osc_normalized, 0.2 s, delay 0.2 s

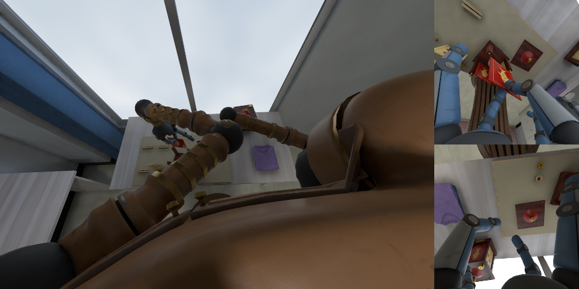R 469 -220 1010, 0 0 -100, 93 37 0, 42, tips 0 -31 179, 142 0 161, 0 31 179, -146 0 158. L 579 71 1063, -8 -19 -98, 88 -48 2, 0, tips 0 7 178, 115 0 177, 0 -9 178, -116 0 177. Camera 95 -26 1847, 41 -15 -90, -35 -94 0

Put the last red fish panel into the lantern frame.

[0.000, 0.000, 0.000, 0.000, 0.000, 0.000, 0.57, 0.000, 0.000, 0.000, 0.000, 0.000, 0.000, 0.000, 0.000, 0.000, 0.000, 0.000, 0.000, -0.004, 0.004, -0.033, 0.000, 0.000, 0.000, 1.00, 0.000, 0.000, 0.000, 0.000, 0.000, 0.000, 0.000, 0.000, 0.000, 0.000, 0.000, 0.000]
